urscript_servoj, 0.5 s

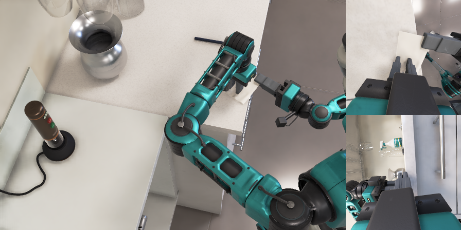R joints 39 35 -87 114 127 61 2, 467 -28 918, 94 35 0, 3 -10 -99, 2. L joints 83 19 -87 84 83 -90 -5, 484 48 923, 0 0 -100, -94 -34 0, 18. Torso joints 201. Camera -94 521 2168, 42 -19 -89, -51 -86 -6
servoj([0.6733, 0.6152, -1.5127, 1.9979, 2.2200, 1.0628, 0.0269]) # right
rq_move(250) # right
servoj([1.4470, 0.3336, -1.5165, 1.4702, 1.4522, -1.5697, -0.0886]) # left
rq_move(205) # left
set_torso([0.201])

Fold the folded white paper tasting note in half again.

servoj([0.7447, 0.6118, -1.5724, 2.0209, 2.2670, 1.1133, -0.2191]) # right
rq_move(255) # right
servoj([1.4460, 0.3340, -1.5171, 1.4697, 1.4521, -1.5690, -0.0888]) # left
set_torso([0.200])
